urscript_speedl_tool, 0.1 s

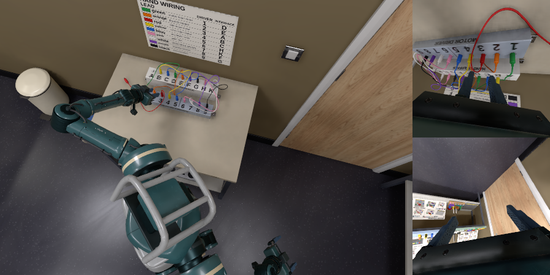R 379 1245 -45, 63 71 33, -47 0 88, 110. L -230 1211 701, 46 70 55, -77 0 64, 32. Base. Camera 1344, 3 93 35, 100 -3 0

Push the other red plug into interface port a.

speedl(in_tool([0.000, 0.000, 0.000, 0.00, 0.00, 0.00]), a=5) # right
rq_move(0) # right
speedl(in_tool([-0.020, 0.082, -0.044, -0.43, 0.23, 0.53]), a=5) # left
rq_move(180) # left
set_base([0.000, 0.000, 0.00])
